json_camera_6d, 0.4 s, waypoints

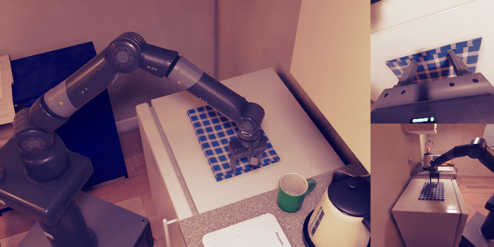R 200 133 1455, 4 67 74, -94 28 -20, 78. Camera 2038, -5 -67 -74
{"arm": {"position": [0.200, 0.133, 1.455], "rotation": [0.337, 0.685, -0.646, -0.940, 0.277, -0.198], "gripper": 0.078}}

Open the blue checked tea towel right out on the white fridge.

{"arm": {"position": [0.101, 0.232, 1.374], "rotation": [0.410, 0.666, -0.623, -0.911, 0.326, -0.251], "gripper": 0.078}}
